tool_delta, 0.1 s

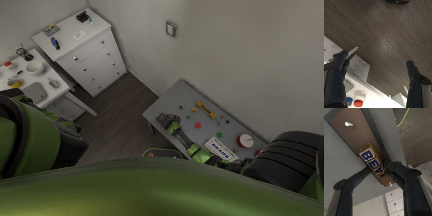R 61 964 279, -19 97 13, -90 -12 -41, 28, tips 0 -23 145, 12 23 147, -12 21 146. L -720 767 216, 0 100 0, -8 0 -100, 126, tips 0 75 145, 12 -74 147, -12 -74 147. Base. Camera 1029, 0 92 39, 100 0 0

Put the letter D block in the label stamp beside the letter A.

R498501492500500500501t500499500m500500500 L500500500500500500500 B500500500
